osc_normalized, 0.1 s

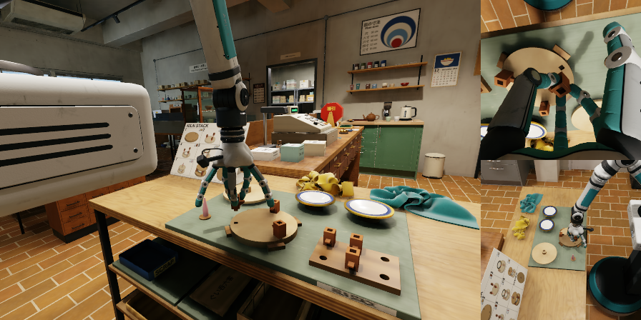R 480 36 102, 0 0 -100, 88 47 0, 21, tips 0 -17 146, 90 -29 145, 11 15 146, -12 16 146, -89 -29 145. Base. Camera 40 -279 325, 81 54 -22, 55 -84 -4

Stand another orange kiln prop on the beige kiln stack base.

[0.000, 0.002, -0.044, 0.002, -0.004, 0.008, 0.92, 0.000, 0.000, 0.000, 0.000, 0.000, 0.000, 0.000, 0.000, 0.000, 0.000, 0.000, 0.000, 0.000, 0.000, 0.000, 0.000, 0.000, 0.000]
